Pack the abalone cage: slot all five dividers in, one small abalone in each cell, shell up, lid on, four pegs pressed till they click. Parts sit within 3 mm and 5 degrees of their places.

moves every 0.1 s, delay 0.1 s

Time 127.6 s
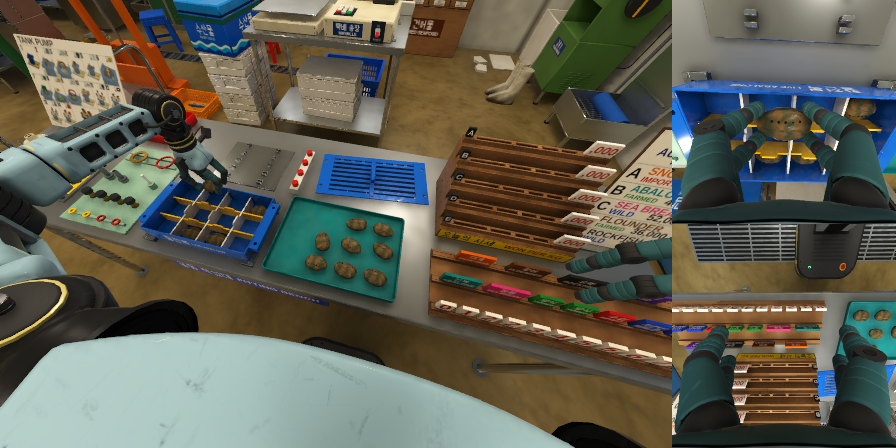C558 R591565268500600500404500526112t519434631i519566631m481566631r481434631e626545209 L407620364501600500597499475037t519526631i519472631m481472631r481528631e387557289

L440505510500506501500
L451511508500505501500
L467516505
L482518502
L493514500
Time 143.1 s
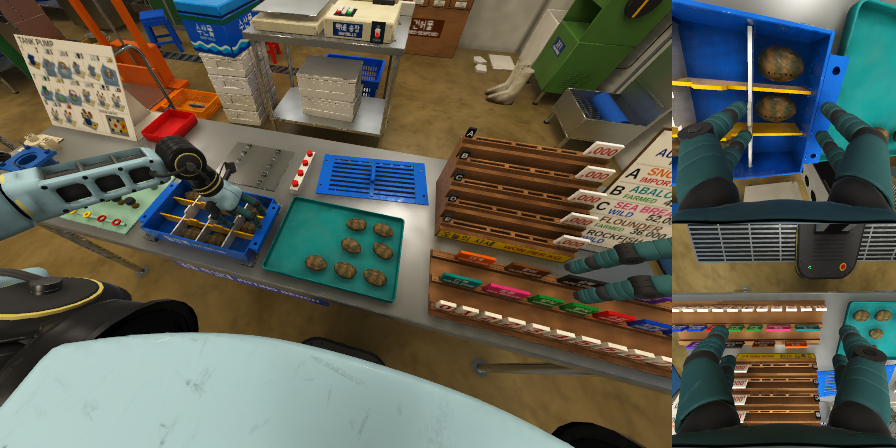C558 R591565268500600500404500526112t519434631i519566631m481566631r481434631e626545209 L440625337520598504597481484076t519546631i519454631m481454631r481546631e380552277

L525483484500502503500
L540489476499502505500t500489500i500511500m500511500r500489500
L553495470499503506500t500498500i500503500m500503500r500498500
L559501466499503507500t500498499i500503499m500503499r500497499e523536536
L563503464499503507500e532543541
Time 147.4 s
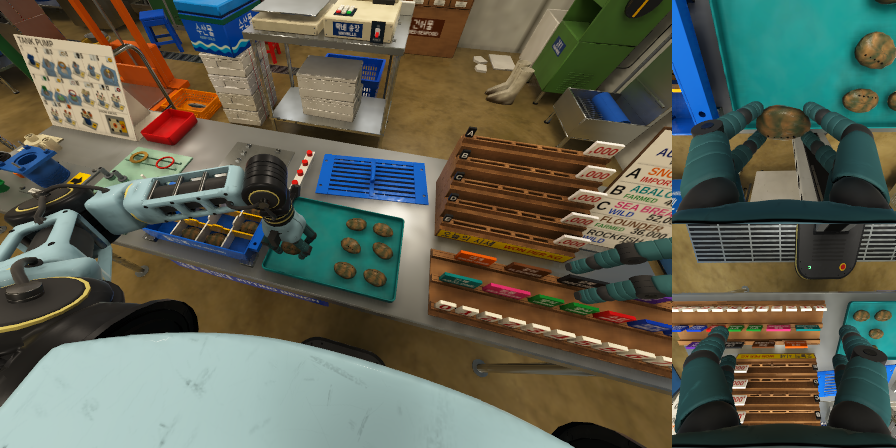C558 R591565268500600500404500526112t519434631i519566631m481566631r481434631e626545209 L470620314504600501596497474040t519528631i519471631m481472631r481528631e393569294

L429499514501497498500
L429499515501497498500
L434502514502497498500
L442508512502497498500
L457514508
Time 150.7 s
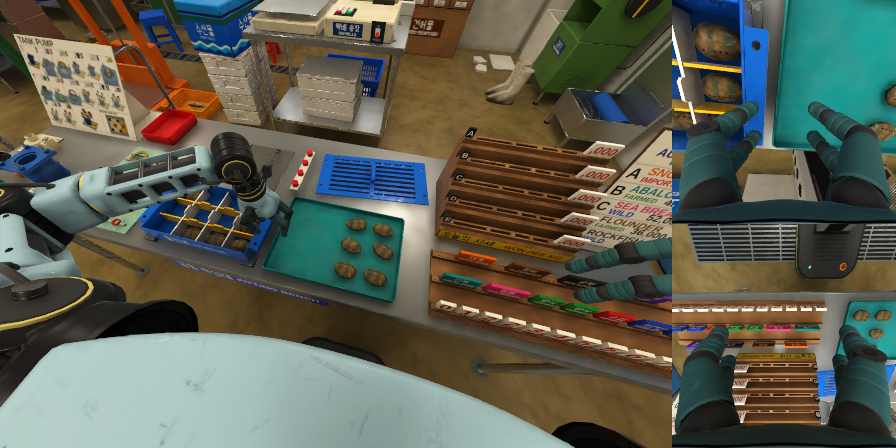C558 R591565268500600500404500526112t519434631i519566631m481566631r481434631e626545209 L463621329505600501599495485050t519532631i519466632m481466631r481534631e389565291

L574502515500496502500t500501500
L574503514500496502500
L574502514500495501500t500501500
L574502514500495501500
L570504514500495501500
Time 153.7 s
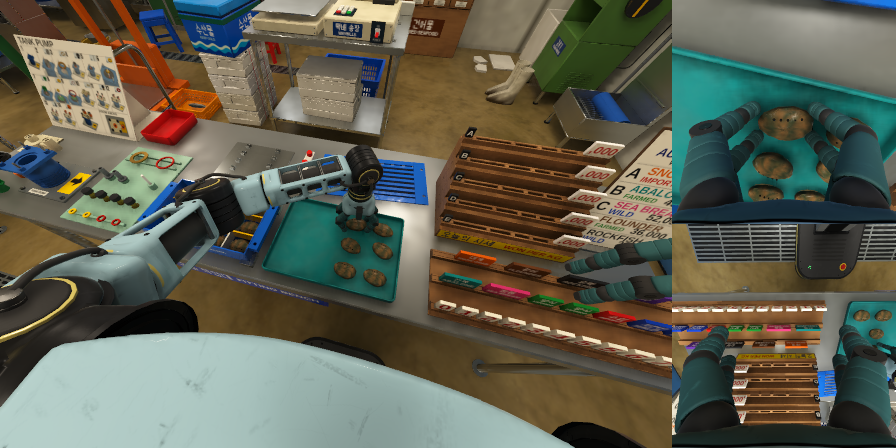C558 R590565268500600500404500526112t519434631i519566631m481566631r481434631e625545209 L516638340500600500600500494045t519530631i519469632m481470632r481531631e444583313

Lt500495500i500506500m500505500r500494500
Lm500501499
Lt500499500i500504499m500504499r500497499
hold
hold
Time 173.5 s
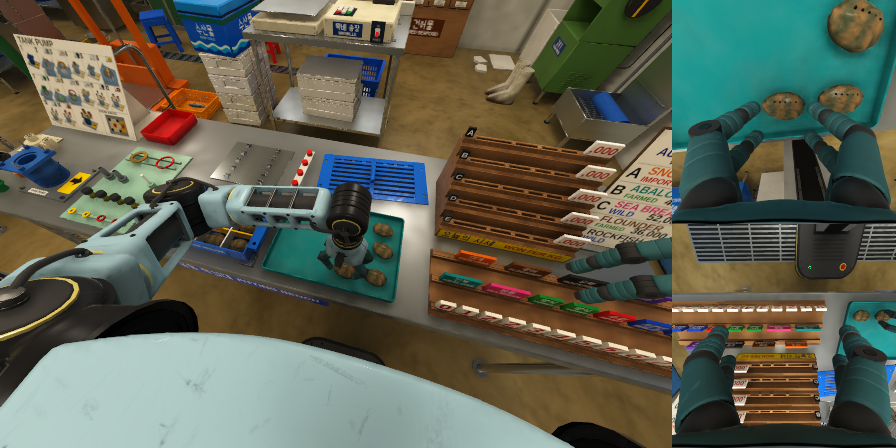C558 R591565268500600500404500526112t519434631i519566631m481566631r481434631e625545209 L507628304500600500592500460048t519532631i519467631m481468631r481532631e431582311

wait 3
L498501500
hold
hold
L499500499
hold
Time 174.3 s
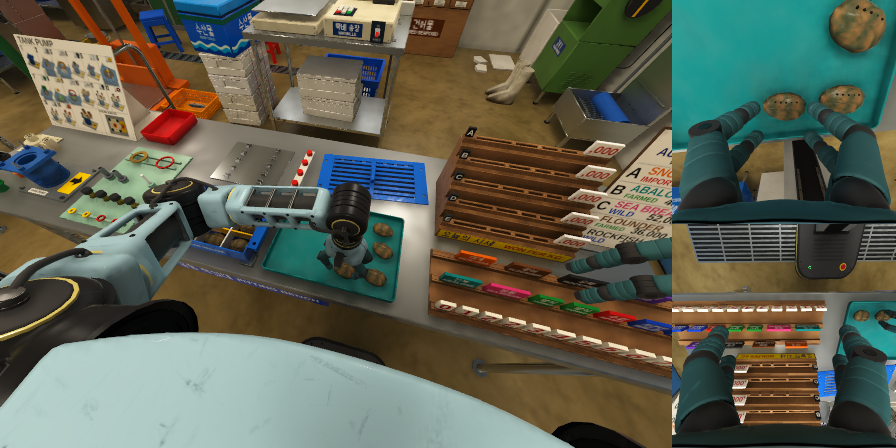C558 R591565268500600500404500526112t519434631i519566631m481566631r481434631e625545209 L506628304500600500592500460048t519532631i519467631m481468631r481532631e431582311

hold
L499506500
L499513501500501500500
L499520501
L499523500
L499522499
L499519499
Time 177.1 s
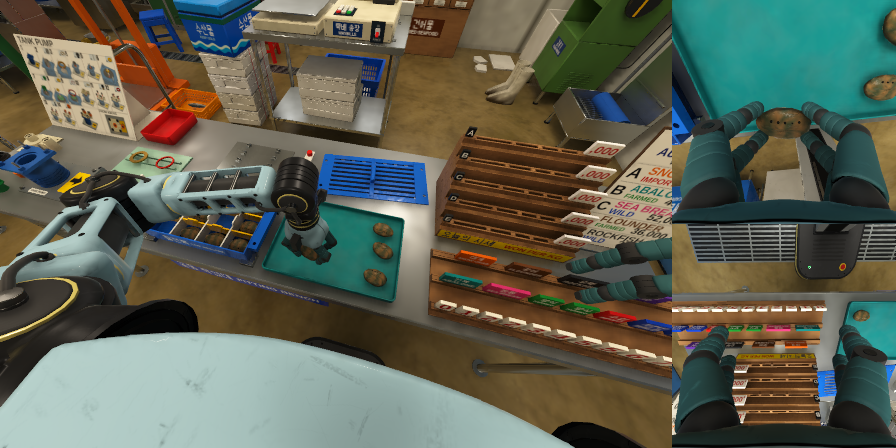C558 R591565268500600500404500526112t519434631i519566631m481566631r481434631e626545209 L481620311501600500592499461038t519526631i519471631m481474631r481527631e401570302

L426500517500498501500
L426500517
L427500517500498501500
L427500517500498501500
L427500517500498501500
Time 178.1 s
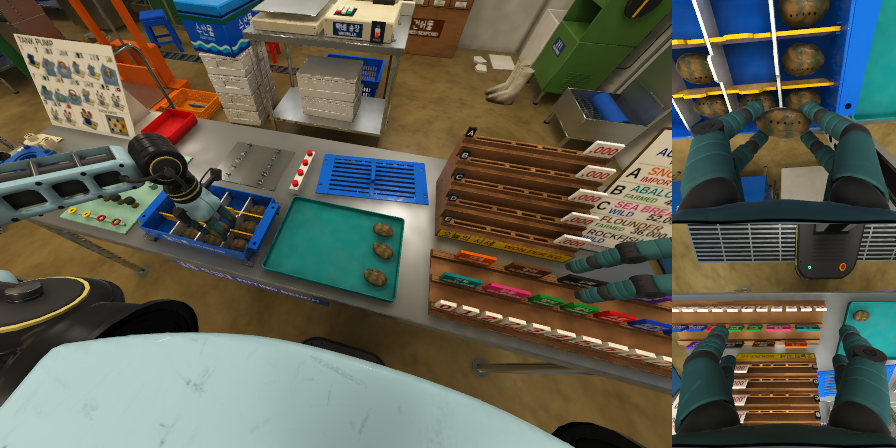C558 R591565268500600500404500526112t519434631i519566631m481566631r481434631e626545209 L421620327501600499594499466038t519526631i519471631m481474631r481527631e377542266

L427500517501498501500
L427500517
L429501516500498501500
L436505514
L446510512
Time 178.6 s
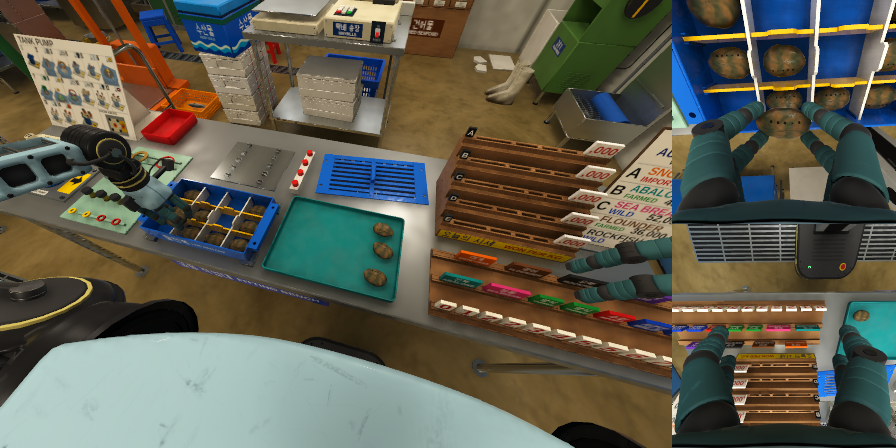C558 R591565268500600500404500526112t519434631i519566631m481566631r481434631e626545209 L391620335501600500595499468038t519526631i519471631m481474631r481527631e377540264

L464516508501499501500
L480519504
L492515501
hold
hold
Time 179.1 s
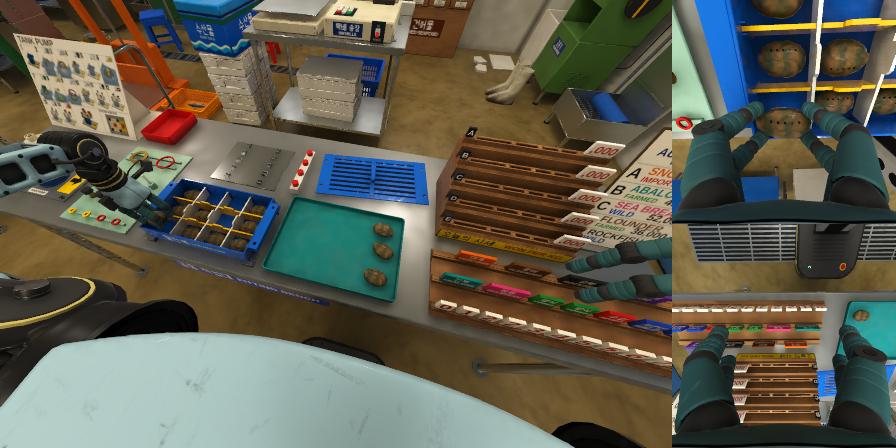C558 R591565268500600500404500526112t519434631i519566631m481566631r481434631e626545209 L379626338500600500595500469038t519526631i519471631m481474631r481527631e378542266

hold
hold
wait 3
L502499498
hold
hold
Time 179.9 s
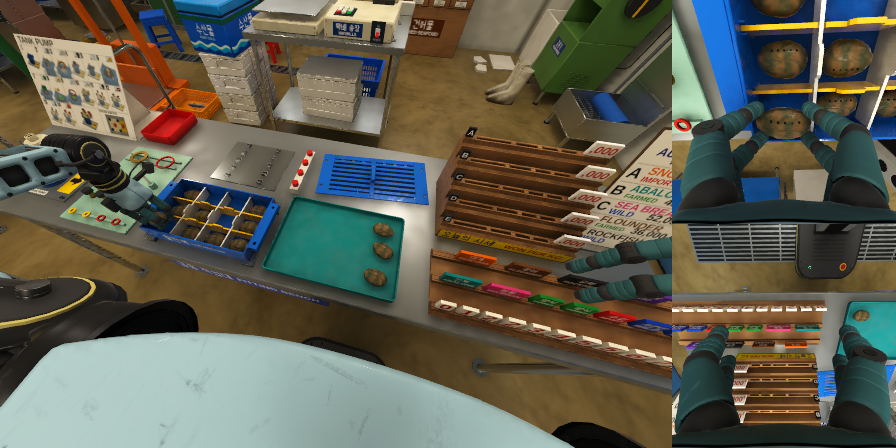C558 R591565268500600500404500526112t519434631i519566631m481566631r481434631e626545209 L379626338500600500595500469038t519526631i519471631m481474631r481527631e378542266

hold
L500500499
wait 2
Lt500504500i500498500m500496500r500503500
Lt500513501i500489501m500487501r500512501
Lt500519500i500484500m500481500r500518500
Lt500516500i500485500m500483500
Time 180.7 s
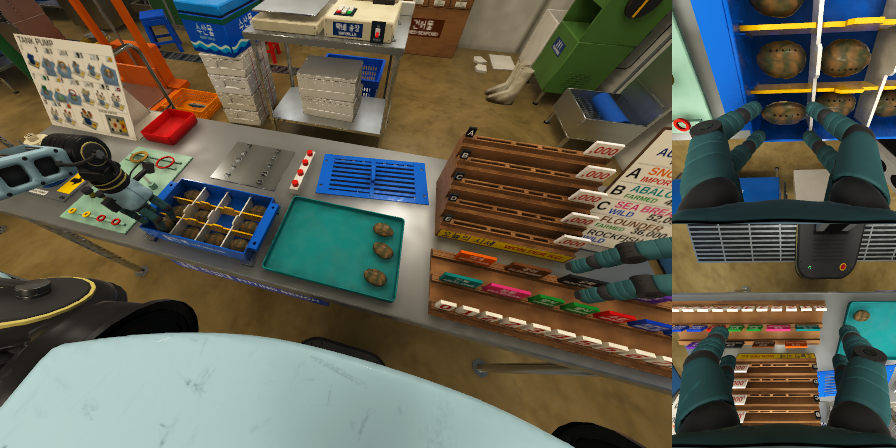C558 R591565268500600500404500526112t519434631i519566631m481566631r481434631e626545209 L379626338500600500595500469057t519537632i519464632m481465632r481536632e378542266

hold
L498501499500500500500i500490499m500488499
Lm500493499r500502500
L500499499i500497500m500498500
L503492499i500499500
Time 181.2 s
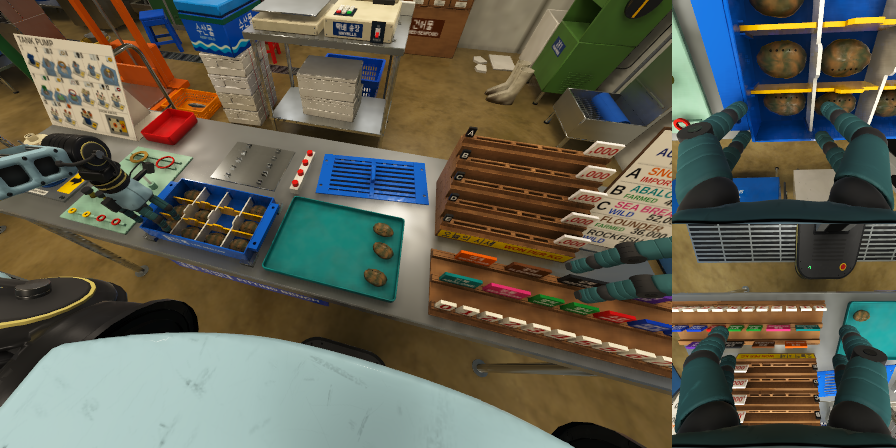C558 R591565268500600500404500526112t519434631i519566631m481566631r481434631e626545209 L379626338500600500595500469076t519546631i519454631m481453631r481545631e378542266

L508484499t500494500i500506500m500507500r500494500
L522482499500501500500t500488500i500512500m500512500r500488500e499503498
L539484498t500488500i500512500m500512500r500488500
L555491498500502500500t500499500i500502500m500502500r500498500
L566496498t500499500i500503500m500504500r500497500
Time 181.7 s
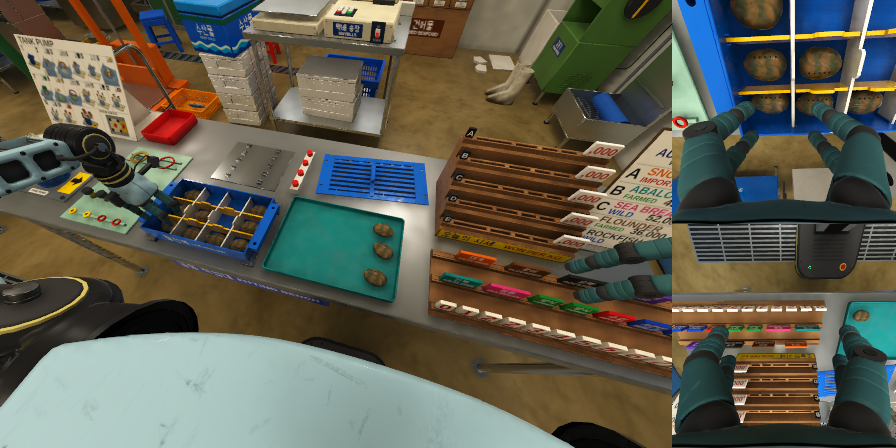C558 R591565268500600500404500526112t519434631i519566631m481566631r481434631e626545209 L390621338500600500595500468056t519535631i519463631m481464631r481536631e377542265

L572500498500502499500t500497500i500505500m500504500r500496500
L574501498500502499500t500497500i500503500m500503500r500497500
L574501498500503499500t500498500i500503500m500502500r500497500
L574501498t500498500i500503500m500503500r500497500
L574501498500503500500
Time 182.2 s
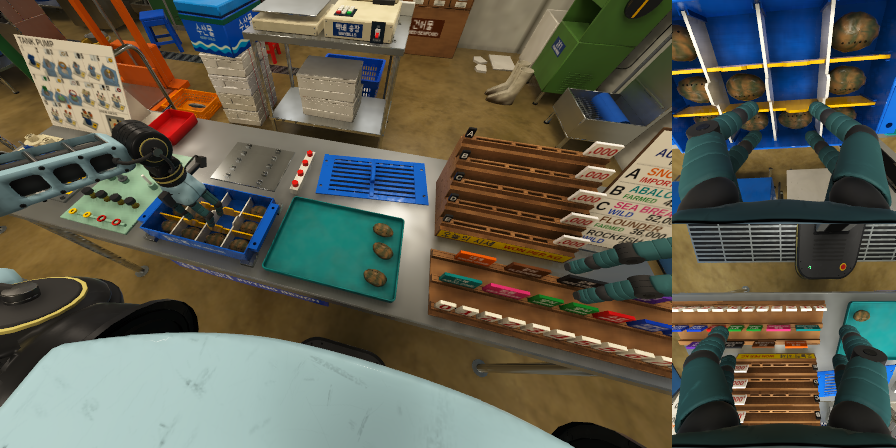C558 R591565268500600500404500526112t519434631i519566631m481566631r481434631e626545209 L420621337500600500594500465050t519533631i519466631m481467631r481533631e379549274

L575501497t500498500i500503500m500503500r500497500
L575501498500502499500t500499500i500501500m500501500r500501500
L574501498500502499500r500501500
L574501498500503499500m500499500
L574501497
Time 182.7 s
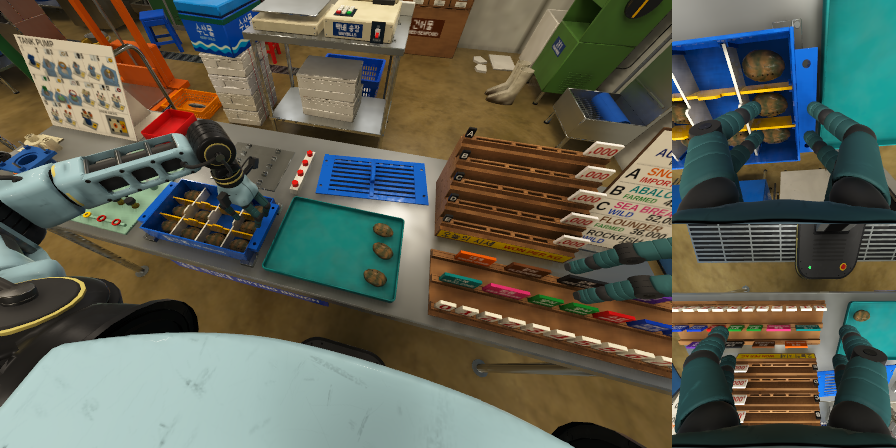C558 R591565268500600500404500526112t519434631i519566631m481566631r481434631e626545209 L451622337500600500593500462047t519532631i519468631m481469631r481532631e389562291

L575501497500502499500e548528545
L575501497501502499500
L574500498501503500500
L574500498
L574501498501503500500
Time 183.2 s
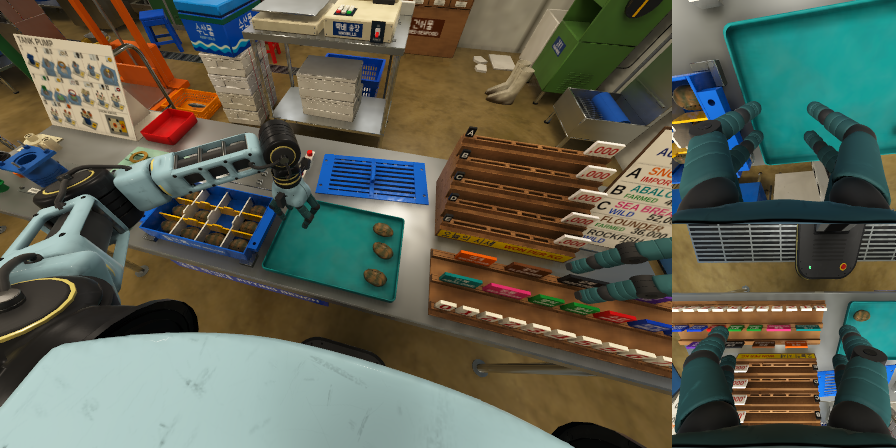C558 R591565268500600500404500526112t519434631i519566631m481566631r481434631e626545209 L482622336499600500591500459047t519532631i519468631m481468631r481532631e411572308

L574501497
L574501497501502499500
L574501497500502499500
L573501498500503499500
L572501498
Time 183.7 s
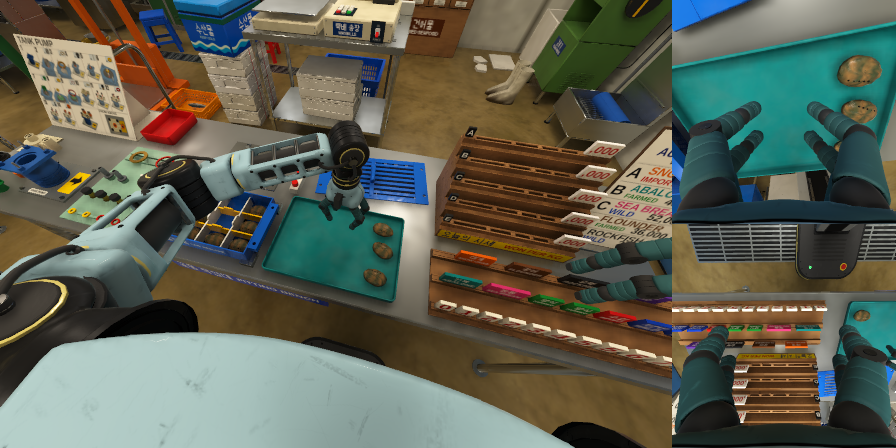C558 R590565268500600500404500526112t519434631i519566631m481566631r481434631e625545209 L513622335499600499590501456047t519532631i519468631m481468631r481532631e439575316

L566504498501502499500
L557507498501502498500
L540513498
L522516499
L509514500
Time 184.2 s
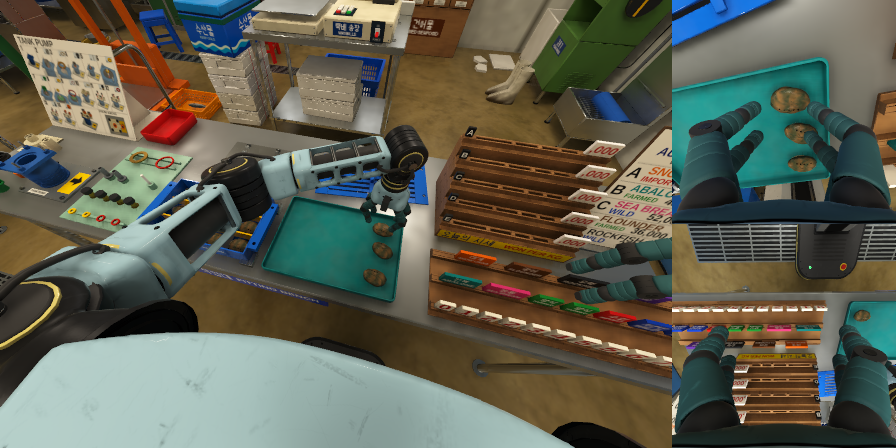C558 R590565268500600500404500526112t519434631i519566631m481566631r481434631e625545209 L534626334499600499589500454047t519532631i519468631m481468631r481532631e460574315

L501509501501500499500
hold
hold
hold
hold
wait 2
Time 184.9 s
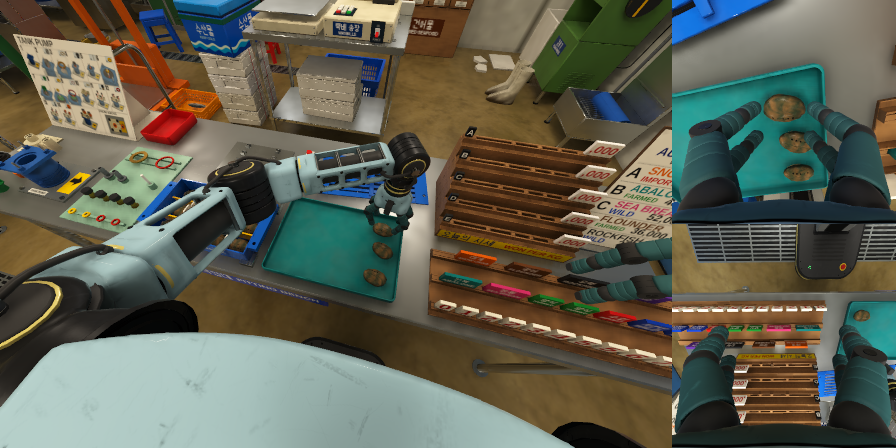C558 R590565268500600500404500526112t519434631i519566631m481566631r481434631e625545209 L535628335500600500589500454047t519532631i519468631m481468631r481532631e461574314

L497500499
hold
hold
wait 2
L499506498
L499512498
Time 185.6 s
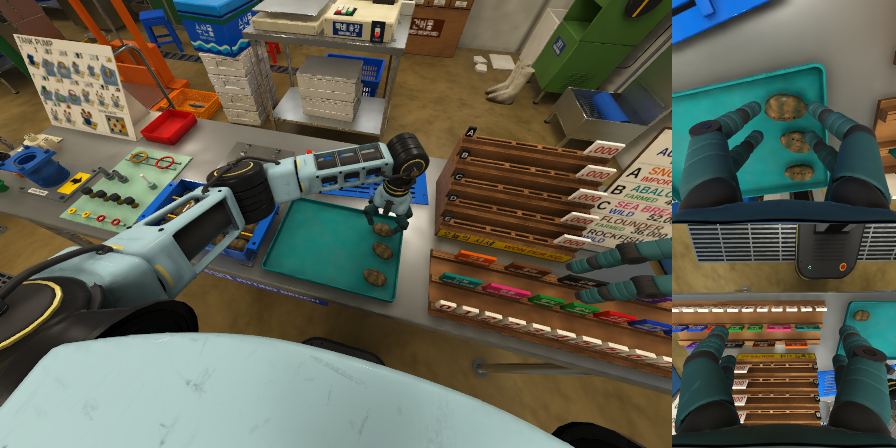C558 R590565268500600500404500526112t519434631i519566631m481566631r481434631e625545209 L535628335500600500589500454047t519532631i519468631m481468631r481532631e460575314

L499519498
L499523498
L499522499
L499519499
L499512499
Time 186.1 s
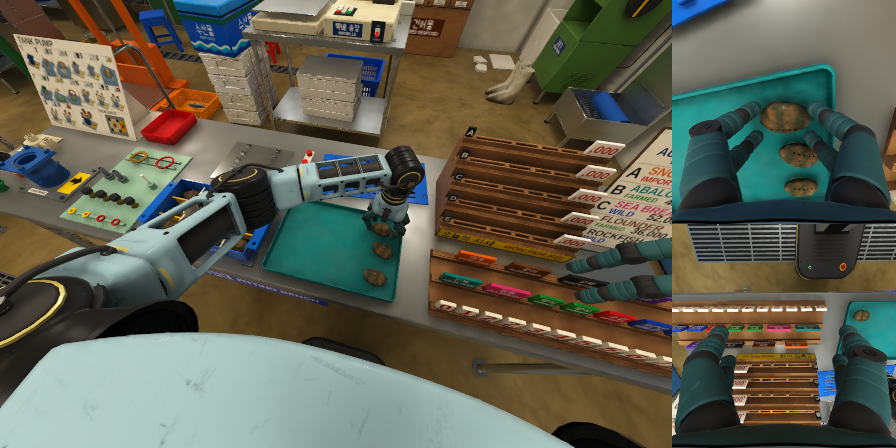C558 R590565268500600500404500526112t519434631i519566631m481566631r481434631e625545209 L535637335500600500589500454047t519532631i519468631m481468631r481532631e461577313

hold
L499502499
hold
Lt500495500i500505500m500505500r500495500
hold
Lt500495500m500505500r500495500
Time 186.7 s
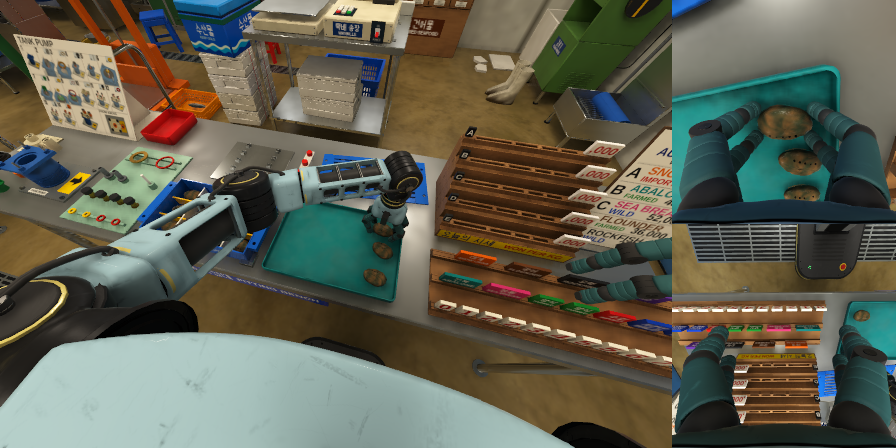C558 R590565268500600500404500526112t519434631i519566631m481566631r481434631e625545209 L535638335500600500589500454044t519530631i519469631m481470631r481530631e461578313

Lt500495500i500505500m500505500r500495500
Lt500498499i500503499m500503499r500497499
hold
L498496499
L499487499m500501500
L498474499
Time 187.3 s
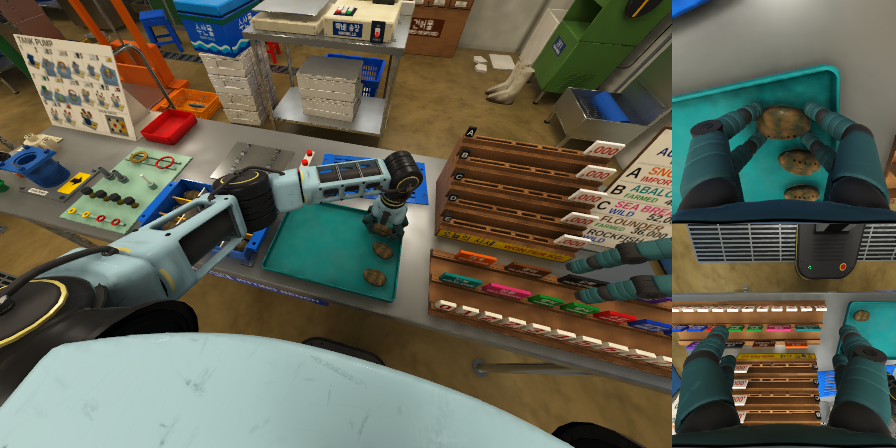C558 R590565268500600500404500526112t519434631i519566631m481566631r481434631e625545209 L535638334500600500589500454041t519528631i519471631m481473631r481527631e461578312

L496460499
L484455500500499499500e486488508
L466459501500497499500
L448471502500496498500
L435483503500495497500
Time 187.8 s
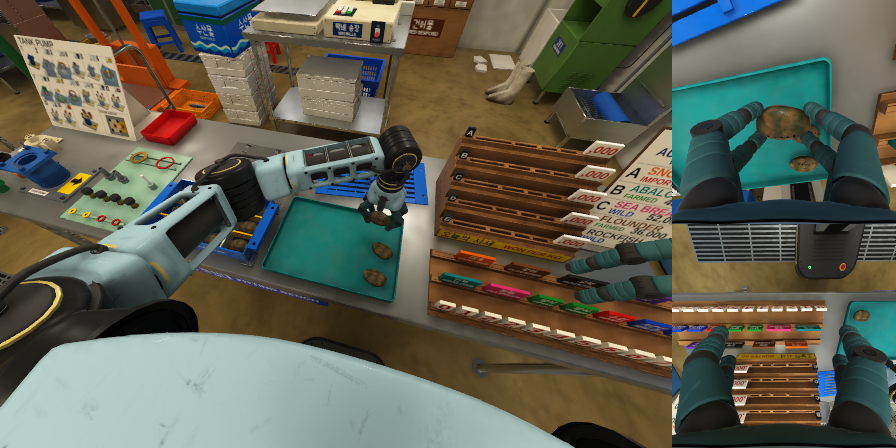C558 R590565268500600500404500526112t519434631i519566631m481566631r481434631e625545209 L527622335502600501590498456041t519528631i519471631m481472631r481527631e451574316

L428493503500495497500
L425498503499494497500
L425500503499494497500
L425500503499494497500
L425501503499494497500
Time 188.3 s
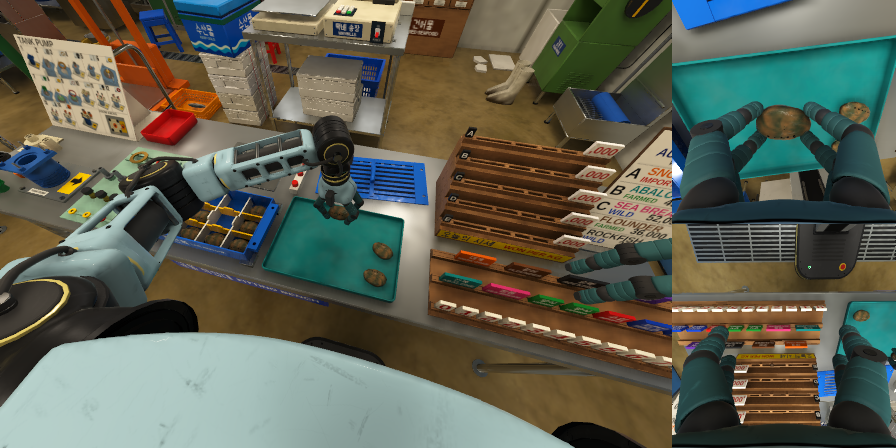C558 R591565268500600500404500526112t519434631i519566631m481566631r481434631e625545209 L501620337507600501593494463041t519528631i519471631m481472631r481527631e427575314

L425501503499494497500
L424501503500494497500
L425500503500495497500
L425500503500495498500
L425500503499494498500
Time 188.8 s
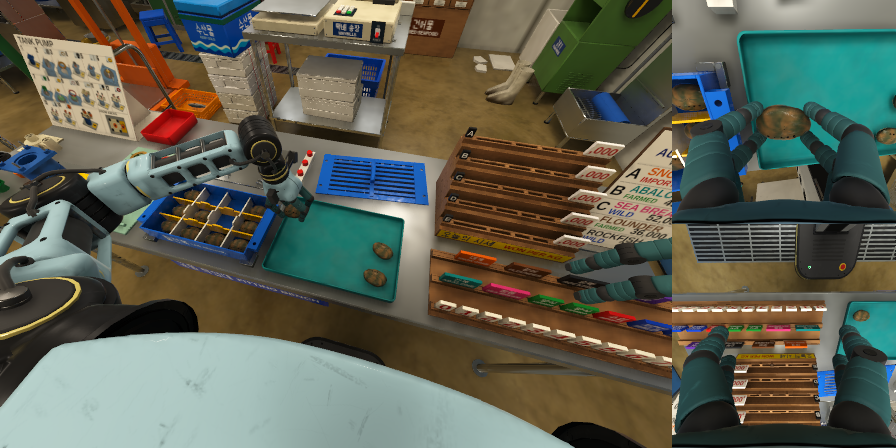C558 R591565268500600500404500526112t519434631i519566631m481566631r481434631e626545209 L468620339513599502595488471041t519528631i519471631m481472631r481527631e395567297

L426500503500494497500
L426500504500494497500
L426500503500495497500
L427500503500495497500
L432502503500495497500
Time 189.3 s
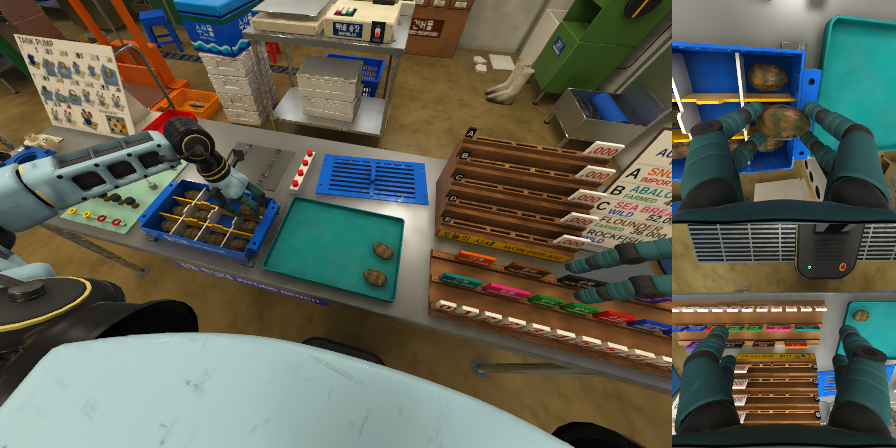C558 R591565268500600500404500526112t519434631i519566631m481566631r481434631e626545209 L438620341518598502596483478041t519528631i519471631m481472631r481527631e381553279

L441507503500495498500
L455513502500496499500
L473518500
L487517499
L495511499
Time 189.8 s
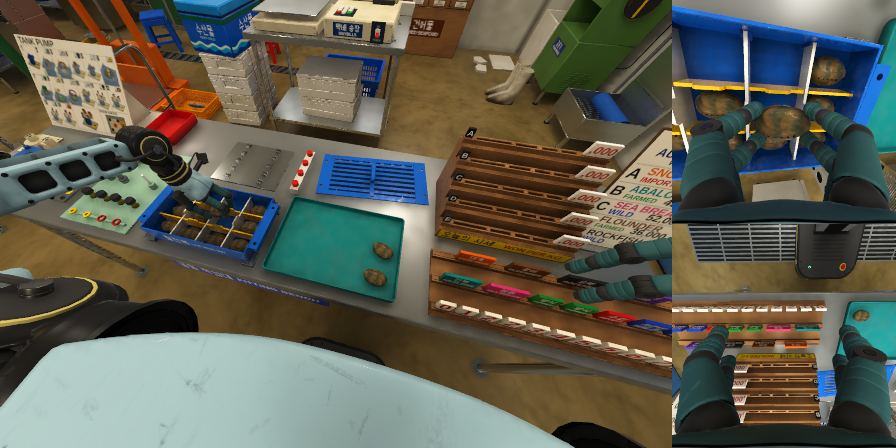C558 R591565268500600500404500526112t519434631i519566631m481566631r481434631e626545209 L421625343520598503597481483041t519528631i519471631m481472631r481527631e379548274

hold
hold
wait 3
L500500499501500499500
L501500498
L501500498
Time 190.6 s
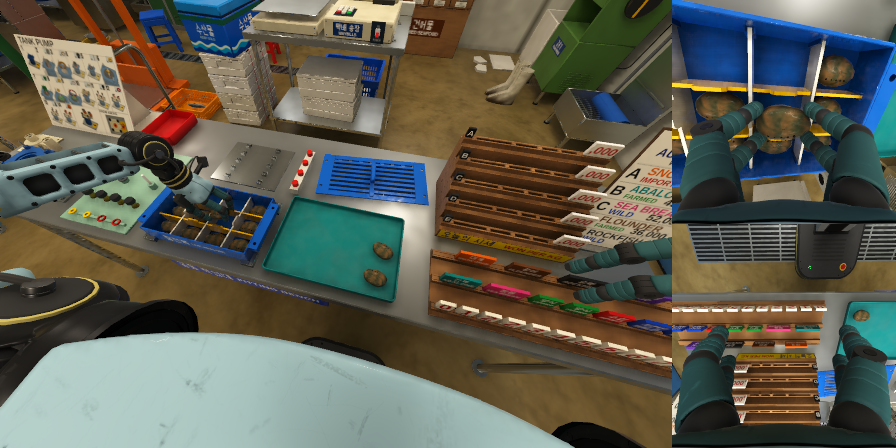C558 R591565268500600500404500526112t519434631i519566631m481566631r481434631e626545209 L420627343520598504597481483041t519528631i519471631m481472631r481527631e379548273

L501500499500500500500
hold
hold
hold
hold
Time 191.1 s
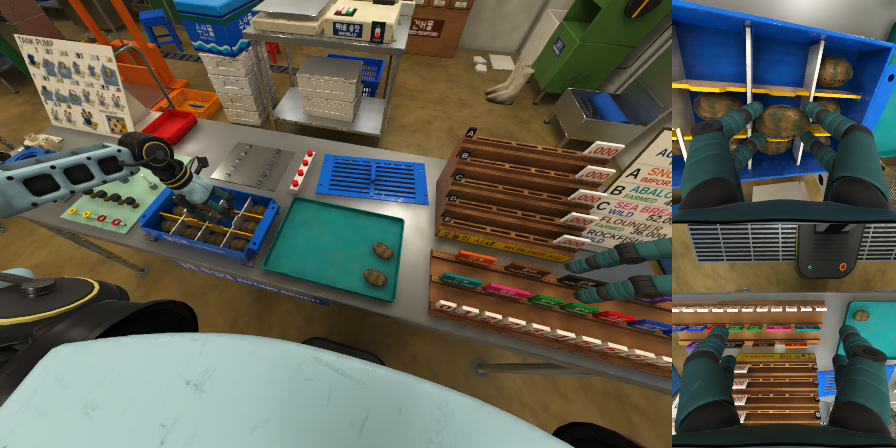C558 R591565268500600500404500526112t519434631i519566631m481566631r481434631e626545209 L420627343520598504597481483041t519528631i519471631m481472631r481527631e379548274

Lt500499500i500501500r500499500
Lt501500500i500499500m500500501r500499500
Lt500502500i500498500m500498500r500502500
Lt500505500i500496500m500495500r500505500
Lt499511500i500489500m500489499r500512500
Lt500516500i500485500m500483499r500517500
Lt500513500m500487500
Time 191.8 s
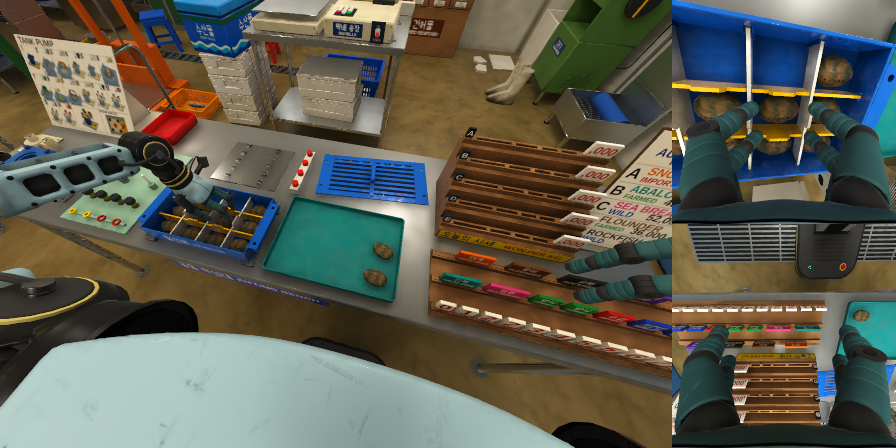C558 R591565268500600500404500526112t519434631i519566631m481566631r481434631e626545209 L421627343520598504597481483058t519538631i519464631m481462631r481537631e379548274

Li500489500
Li500490500
L500500498i500496500r500502500
L501495498i500499500m500499500
L503487498i500501500
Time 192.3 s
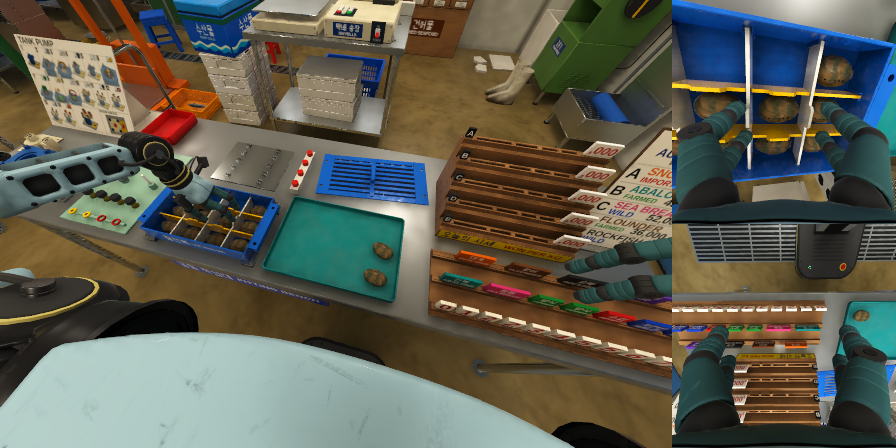C558 R591565268500600500404500526112t519434631i519566631m481566631r481434631e626545209 L421626343520598504597481483077t519546631i519452631m481455631r481546631e379548274

L512482496500501500500t500487500i500512500m500511500r500488500
L527482493500504501500
L544487490500508502500t500489500i500512500m500511500r500488500
L558494487500510503500i500505500m500505500r500495500
L566498485501511504500i500505500m500504500r500497500
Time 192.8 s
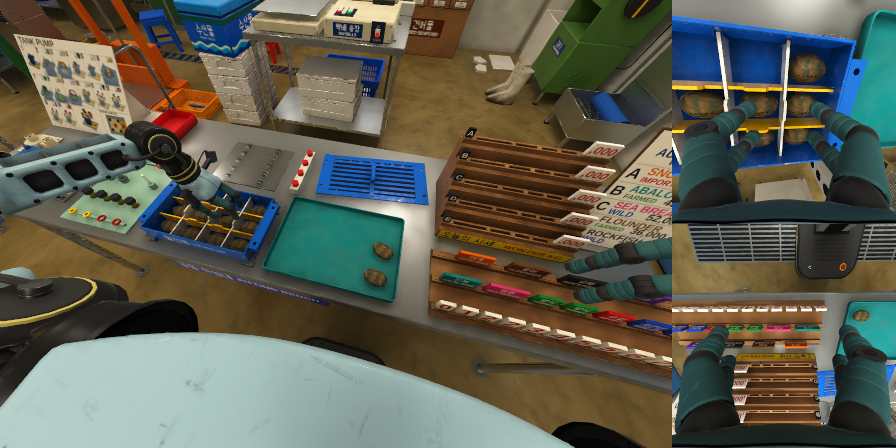C558 R591565268500600500404500526112t519434631i519566631m481566631r481434631e626545209 L433621340518598502596483477052t519533631i519465631m481465631r481534631e380550276

L570501484501511504500t500498500i500502500r500497500
L571501484501512503500t500499500i500503500r500499500
L571501484501512503500e531537543
L571501484501512503500t500501500i500501500
L571501484501512503500
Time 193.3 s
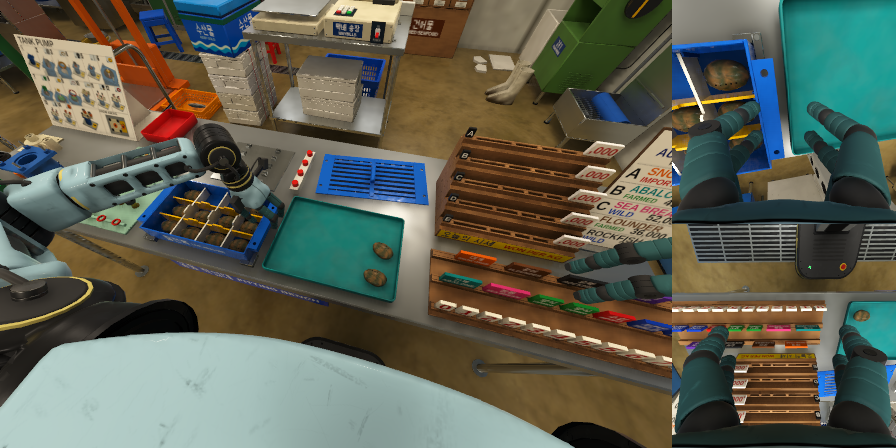C558 R591565268500600500404500526112t519434631i519566631m481566631r481434631e626545209 L462621334513599501591489461048t519532631i519468631m481468631r481532631e390564291

L571501484501512503500
L571501484501511503500
L571501483500511503500
L571501483501511503500
L571501483501512503500
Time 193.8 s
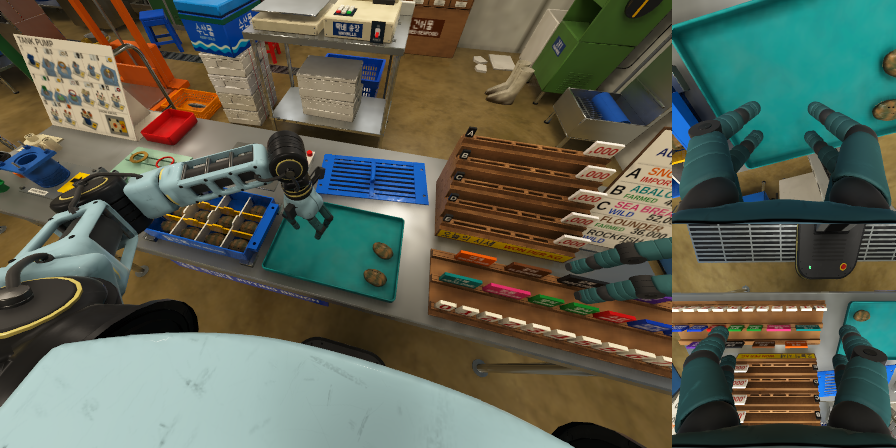C558 R591565268500600500404500526112t519434631i519566631m481566631r481434631e626545209 L491622327508600499584493446048t519532631i519468631m481468631r481532631e413576308

L571502483501512503500
L571501484501512503500
L570501484501512503500
L566503484501511503500
L560506485501510503500
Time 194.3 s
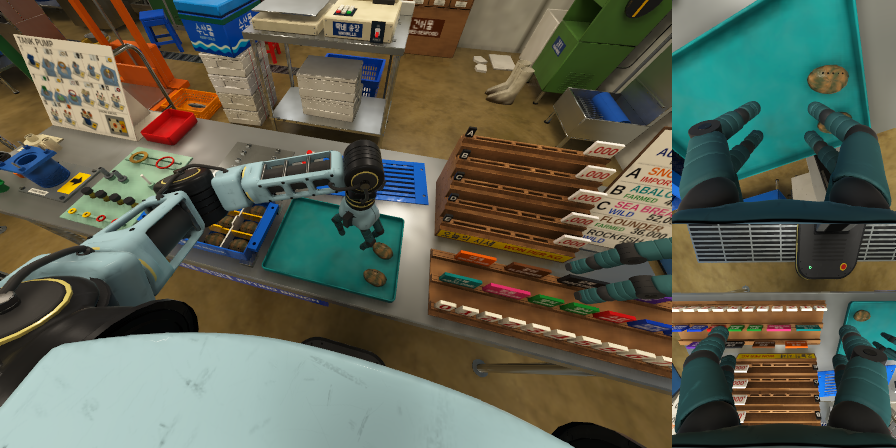C558 R590565268500600500404500526112t519434631i519566631m481566631r481434631e625545209 L520623321502600499574498433048t519532631i519468631m481468631r481532631e443578315

L546511489501508501500
L529516493501505500500
L514515496
L504510498
L500505499
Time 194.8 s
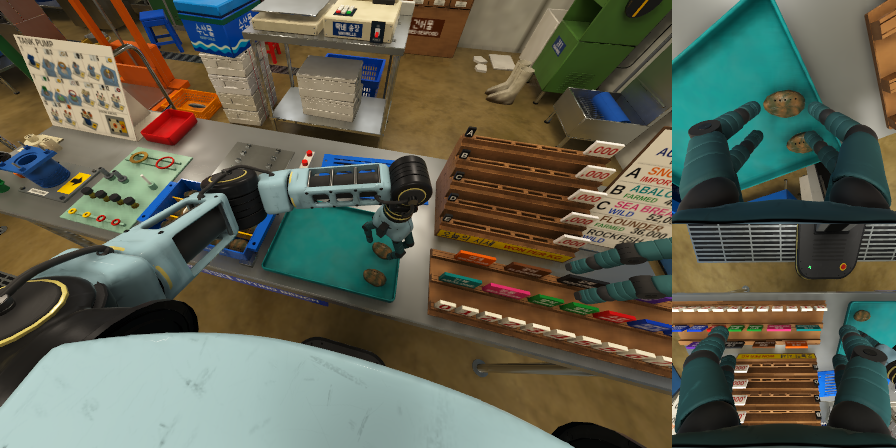C558 R590565268500600500404500526112t519434631i519566631m481566631r481434631e625545209 L532627318499600500569500428048t519532631i519468631m481468631r481532631e456578313

hold
hold
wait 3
L498500500
L497500500
hold
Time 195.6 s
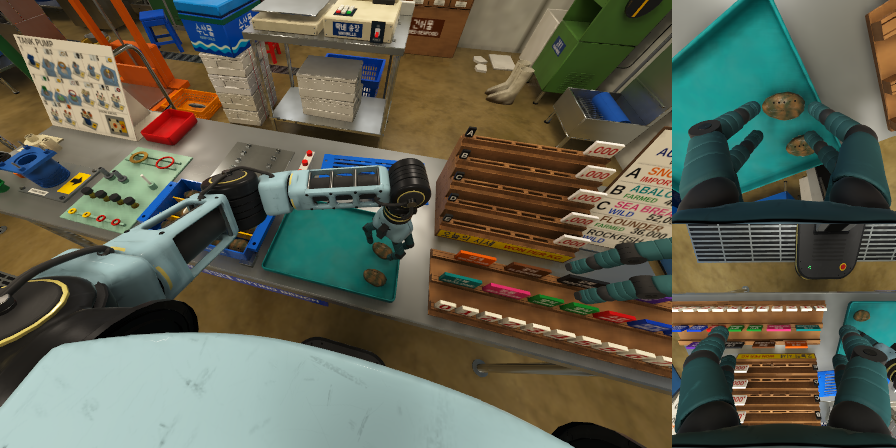C558 R590565268500600500404500526112t519434631i519566631m481566631r481434631e625545209 L532628318500600500569500428048t519532631i519468631m481468631r481532631e456579313

L498500499
hold
hold
L498505500500496500500
L498511502500493500500
L498518502500492500500
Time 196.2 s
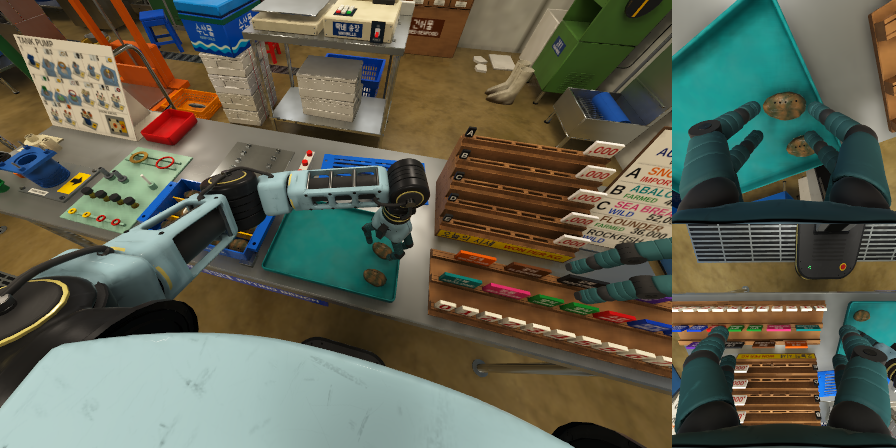C558 R590565268500600500404500526112t519434631i519566631m481566631r481434631e625545209 L532629318500600500572500430048t519532631i519468631m481468631r481532631e455579313

L498522502
L499523501
L499521500
L499514499
hold
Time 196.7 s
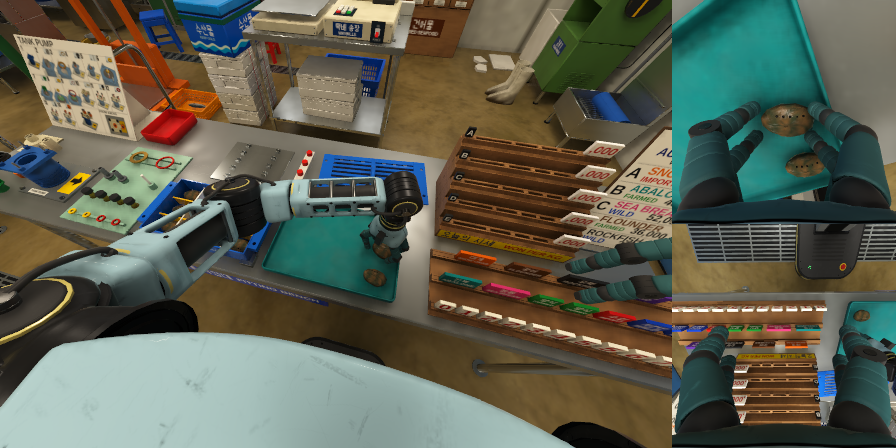C558 R590565268500600500404500526112t519434631i519566631m481566631r481434631e625545209 L532638319500600500575500433048t519532631i519468631m481468631r481532631e455582312

hold
hold
Lt500495500i500505500m500505500r500495500
hold
L499501499t500495500i500505500m500505500r500495500
Lt500495500i500506500m500506500r500495500
